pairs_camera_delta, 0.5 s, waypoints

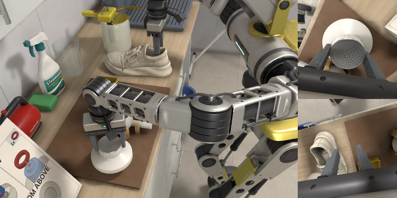R 35 -186 1103, 5 74 67, -27 66 -70, 36. L -116 135 912, 5 73 68, -99 13 -7, 69. Base. Camera 808, -5 -74 -68

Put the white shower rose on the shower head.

R: position x=+0 y=+0 z=+0 | L: position x=-5 y=-96 z=-50 rotation rx=-0.2 ry=-2.5 rz=-2.3 grip=-13
